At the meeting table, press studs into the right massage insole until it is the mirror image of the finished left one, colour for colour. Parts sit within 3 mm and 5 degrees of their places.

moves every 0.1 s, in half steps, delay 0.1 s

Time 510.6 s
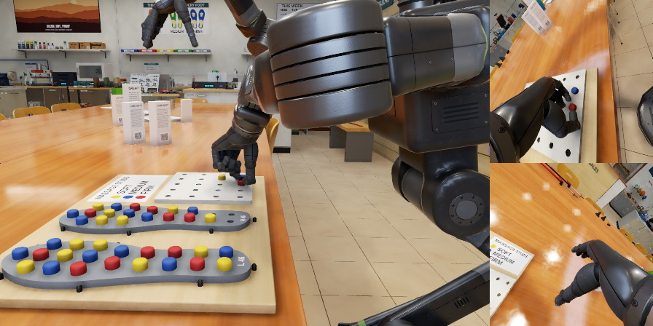C512 R456474476500600500400500508096t515488623i521606624m504606625r487607622l472604602e519466531 L499549428500600500547500412011t517472606i518435607m507456574r490460566l479461559e518494329

hold
hold
L502500498
hold
hold
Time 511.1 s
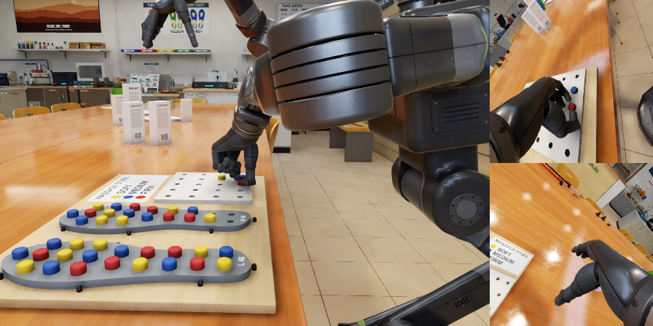C512 R456474476500600500400500508096t515488623i521606624m504606625r487607622l472604602e519466531 L499550428500600500547500412011t517472606i518435607m507456574r490460566l479461559e518494329

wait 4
L500498500
hold
hold
hold
Lt500497500i500502500
Lt500495500i500504500
Li500504500
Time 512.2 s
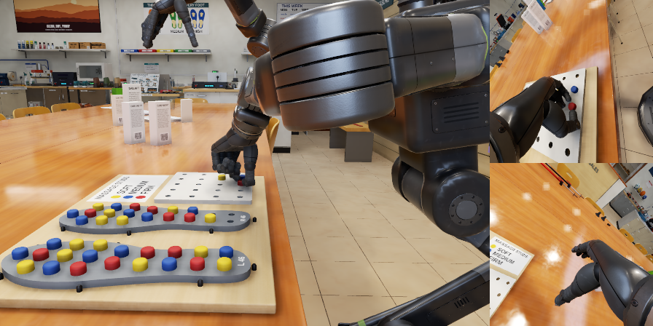C512 R456474476500600500400500508096t515488623i521606624m504606625r487607622l472604602e519466531 L499550428500600500547500412009t517470606i518436607m507456574r490460566l479461559e518494329

Li500504500
Lt500502500i500505500
Lt500501499i500501499
Lt501497498i501503498m500500498r500500498l500500498
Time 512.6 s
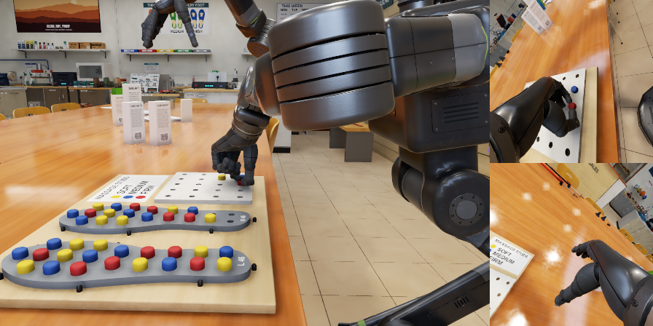C512 R456474476500600500400500508096t515488623i521606624m504606625r487607622l472604602e519466531 L499550428500600500547500412006t517469606i518440608m507456574r490460566l479461559e518494329

Lt501493497i501505497m500500497r500500497
Li501505498m500500497l501500497
Lm500500497r500500497
Lt500494498i501506498m500500497r500500497l501500497
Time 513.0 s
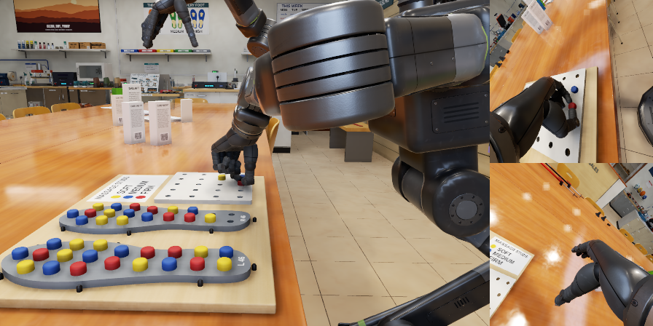C512 R456474476500600500400500508096t515488623i521606624m504606625r487607622l472604602e519466531 L499550428500600500547500412004t518467606i518440607m507456571r490460563l479461557e518494329

Lt500493498i501507497m500500497r500500497
Li501508496m500500497r500500497l500500498
Lt501492497m500500497r500500497l500500498
hold
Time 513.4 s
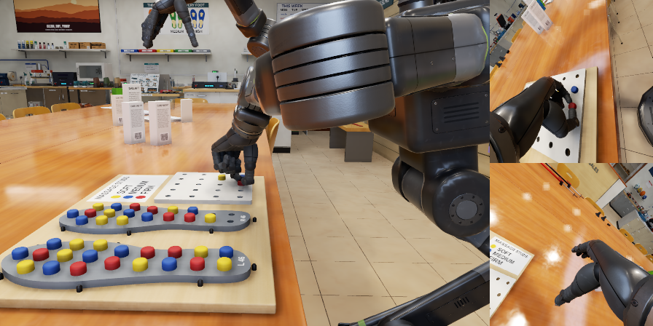C512 R456474476500600500400500508096t515488623i521606624m504606625r487607622l472604602e519466531 L499550428500600500547500412004t517467606i518440608m507456567r491460560l479461554e518494329

Lm500500497r499499498l500499498
hold
hold
L502496500m500499499r500499499l500499499e500492500
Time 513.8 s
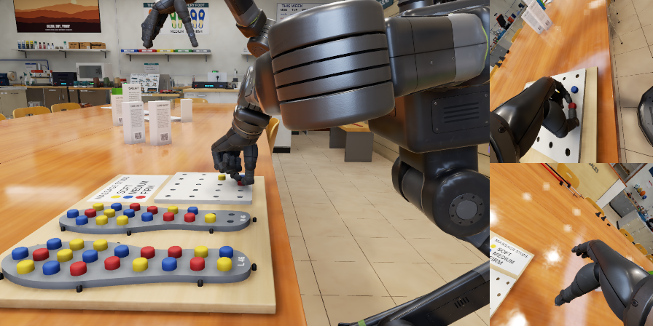C512 R456474476500600500400500508096t515488623i521606624m504606625r487607622l472604602e519466531 L499550428500600500547500412004t518467606i518440608m507456563r490459557l479460552e518494329

L502492500
L502486500
L502482502r500499499l500499500
L500472502
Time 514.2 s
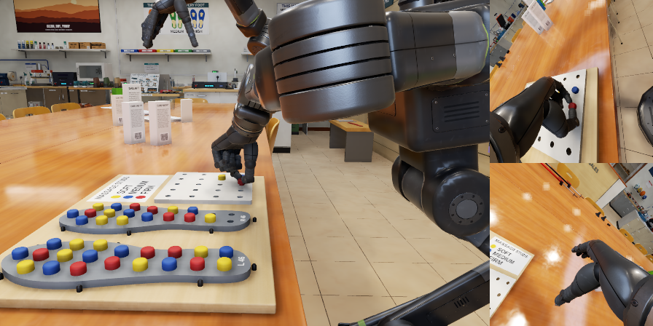C512 R456474476500600500400500508096t515488623i521606624m504606625r487607622l472604602e519466531 L499548428500600500547500412004t518467606i518440608m507455563r490458557l478459551e518493329

L500468498
L494466484500498502500
L488470468500496502500
L482480448500494500500
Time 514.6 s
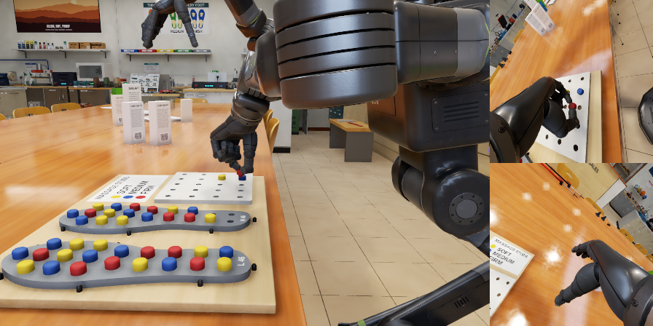C512 R456474476500600500400500508096t515488623i521606624m504606625r487607622l472604602e519466531 L498543426500600500548500412004t518467606i518440608m507455563r490458556l478458551e519490328

L481490434500494500500
L481498424500492500500
L483500420500492500500
L483500422500492500500e558490455
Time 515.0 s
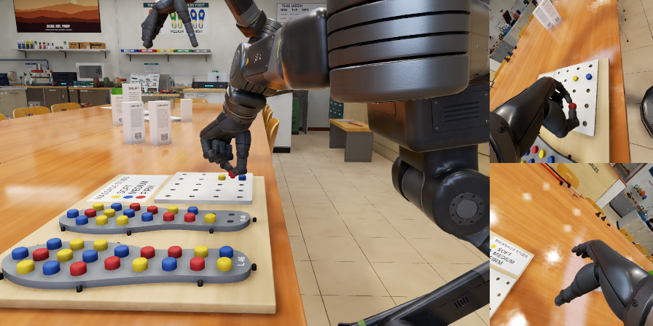C512 R456474476500600500400500508096t515488623i521606624m504606625r487607622l472604602e519466531 L494541414500600500552500415004t518467606i518440608m507455563r490458556l478458551e527488319

L483498426500492500500
L481498426498492500500
L481498426498492500500
L485500432498492500500
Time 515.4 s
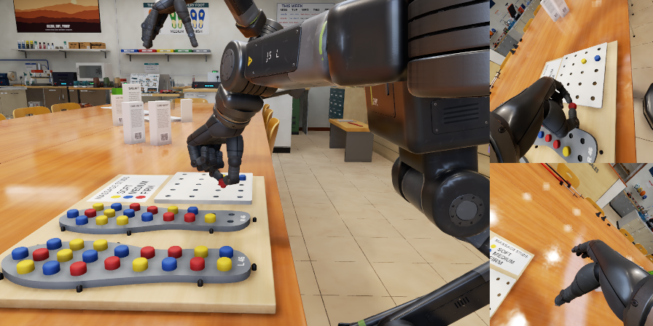C512 R456474476500600500400500508096t515488623i521606624m504606625r487607622l472604602e519466531 L490541399500600500556500417004t518467606i518440608m507455563r490458556l478458551e539487310

L487500442500492500500
L488502454500492500500
L492506464500492500500
L498510480500492500500
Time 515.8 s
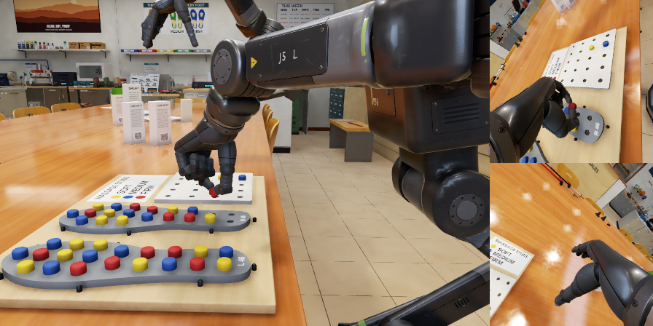C512 R456474476500600500400500508096t515488623i521606624m504606625r487607622l472604602e519466531 L487542387500600500561500421004t518467606i518440608m507455563r490458556l478458551e547487306

L500512492500492500500
L500510500500492500500
L500506500498492500500
L500502500498492500500
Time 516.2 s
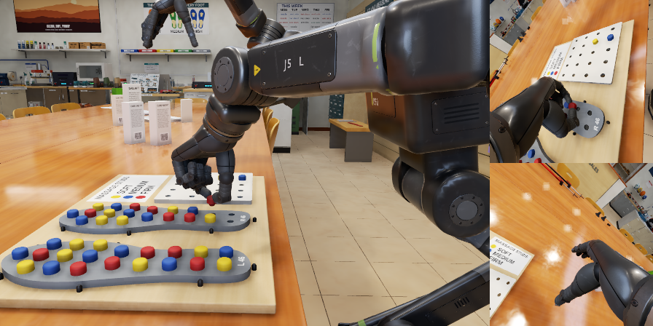C512 R456474476500600500400500508096t515488623i521606624m504606625r487607622l472604602e519466531 L487545385500600500565500424004t518467606i518440608m507455563r490458556l478458551e549488305

L502502500500492500500
L502500500500492500500
L504500500500492500500
L502498502500494500500
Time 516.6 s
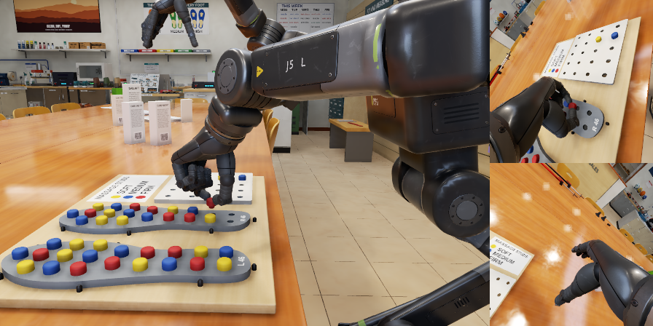C512 R456474476500600500400500508096t515488623i521606624m504606625r487607622l472604602e519466531 L487545385500600500569500428004t518467606i518440608m507455563r490458556l478458551e550488305

L502498502500494500500
hold
hold
hold
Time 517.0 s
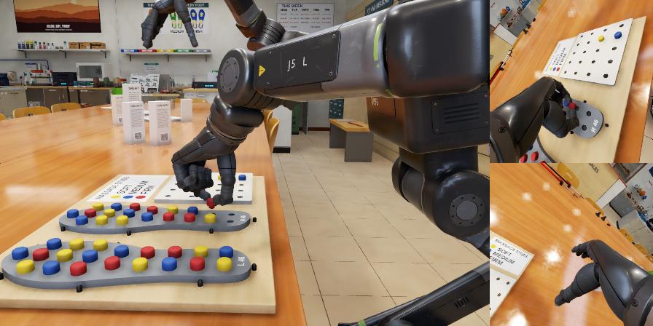C512 R456474476500600500400500508096t515488623i521606624m504606625r487607622l472604602e519466531 L487545385500600500571500430004t518467606i518440608m507455563r490458556l478458551e550488305

L502502502
L502506502
L502508500
L502506500
L502504500
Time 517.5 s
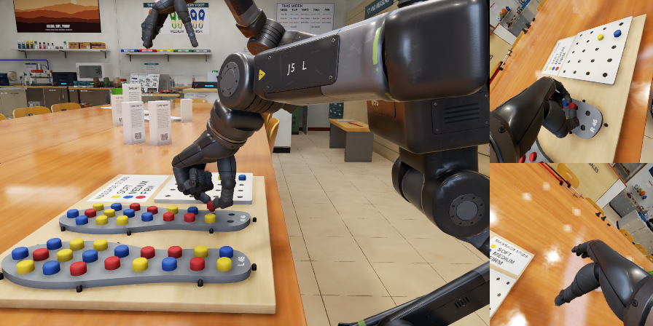C512 R456474476500600500400500508096t515488623i521606624m504606625r487607622l472604602e519466531 L487547385500600500571500430004t518467606i518440608m507455563r490458556l478458551e550488305

L502502502
hold
L500500502
hold
